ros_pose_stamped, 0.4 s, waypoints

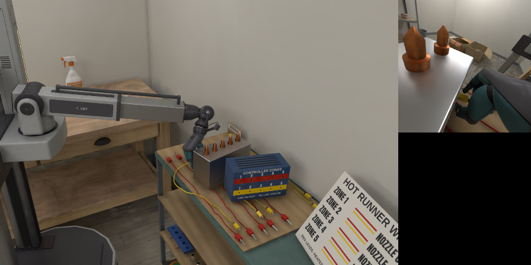R 723 -130 916, 17 -29 -94, -87 -50 0, 13, tips 15 26 122, 15 73 123, 7 35 84, -8 30 75, -18 31 67. Base. Camera 514 -1585 1884, 13 87 -48, 99 -14 1
pose: {position: {x: 0.7231, y: -0.1300, z: 0.9159}, orientation: {x: 0.854, y: -0.493, z: 0.147, w: 0.082}}
gripper: {position: 0.0126}
thumb: {thumb_x: 0.0149, thumb_y: 0.0265, thumb_z: 0.1222}
index: {index_x: 0.0153, index_y: 0.0729, index_z: 0.1230}
middle: {middle_x: 0.0067, middle_y: 0.0352, middle_z: 0.0842}
ring: {ring_x: -0.0084, ring_y: 0.0300, ring_z: 0.0751}
little: {little_x: -0.0177, little_y: 0.0309, little_z: 0.0669}
base: {forward: 0.0000, left: 0.0000, turn_left: 0.000}

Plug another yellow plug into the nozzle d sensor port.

pose: {position: {x: 0.7211, y: -0.1259, z: 0.9258}, orientation: {x: 0.854, y: -0.493, z: 0.147, w: 0.082}}
gripper: {position: 0.0106}
thumb: {thumb_x: 0.0153, thumb_y: 0.0269, thumb_z: 0.1222}
index: {index_x: 0.0153, index_y: 0.0688, index_z: 0.1230}
middle: {middle_x: 0.0067, middle_y: 0.0358, middle_z: 0.0860}
ring: {ring_x: -0.0089, ring_y: 0.0310, ring_z: 0.0781}
little: {little_x: -0.0180, little_y: 0.0324, little_z: 0.0708}
base: {forward: 0.0001, left: -0.0001, turn_left: 0.000}
